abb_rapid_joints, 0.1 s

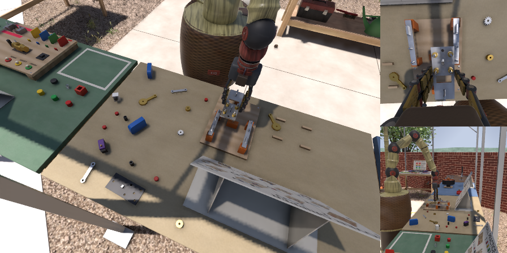R joints -9 7 40 109 -2 24 30, 459 67 950, 1 -2 -100, -32 -95 1, 57. Torso joints 315. Base. Camera 950 -89 1501, -55 -1 -83, -7 100 4
MoveAbsJ [-9.3,7.4,39.7,108.8,-2.3,23.6,29.8], vmax, fine, tool0;
g_MoveTo 57.3;
Set_torso [315.2];
Set_base [0.0,0.0,0.0];

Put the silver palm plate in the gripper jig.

MoveAbsJ [-12.8,8.3,40.9,108.9,-0.3,21.4,31.5], vmax, fine, tool0;
g_MoveTo 45.5;
Set_base [0.2,0.1,0.0];
